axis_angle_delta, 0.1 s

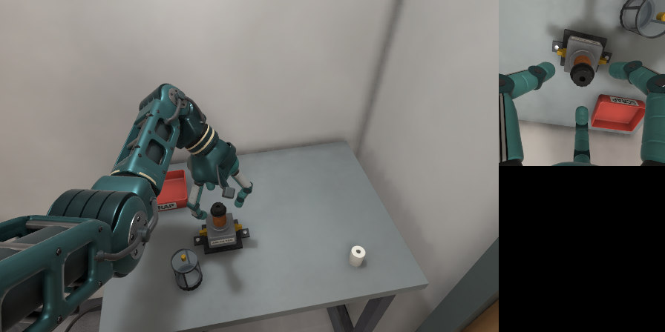R 472 -341 143, 0 0 -100, 59 81 0, 73, tips 0 -44 152, 39 22 152, -39 22 152. Base. Camera 21 -185 716, 63 -33 -71, -47 -88 -1

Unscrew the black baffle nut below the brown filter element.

position: 0.1 -0.1 -1.8; rotation: 0.00 0.00 -1.00 10.8; gripper: 5.0; thumb: 0.0 1.2 0.0; index: -1.0 -0.6 0.0; middle: 1.0 -0.6 0.0
base: 0.0 0.0 0.0
